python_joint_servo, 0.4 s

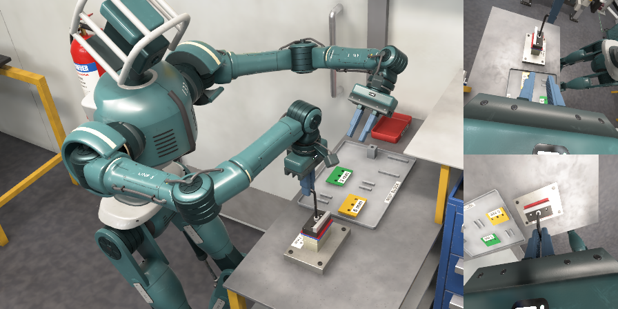R joints 94 9 -82 80 -88 99 -98, 472 15 192, 0 0 -100, -19 -98 0, 5. L joints 79 46 -62 69 -59 99 -69, 517 222 221, -19 -69 -70, -98 18 10, 24. Torso joints 413. Base. Camera 936 -938 1117, -46 65 -60, 86 49 -12
right.servo_j([1.639, 0.159, -1.432, 1.397, -1.529, 1.732, -1.707])
right.gripper.move(0.005)
left.servo_j([1.376, 0.803, -1.083, 1.197, -1.028, 1.720, -1.207])
left.gripper.move(0.024)
torso.move(0.413)
base.move(0.000, 0.000, 0.000)

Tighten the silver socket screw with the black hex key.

right.servo_j([1.646, 0.120, -1.445, 1.329, -1.527, 1.719, -1.000])
right.gripper.move(0.000)
left.servo_j([1.376, 0.802, -1.084, 1.196, -1.028, 1.720, -1.207])
